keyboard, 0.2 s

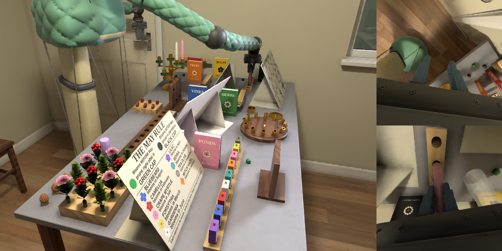R 438 618 1982, 1 96 28, -100 0 3, 16. L -366 458 2283, 1 100 0, 96 0 28, 36. Base. Camera 750, 0 47 88, 100 0 0

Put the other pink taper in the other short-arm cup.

R> a1 r52 x8
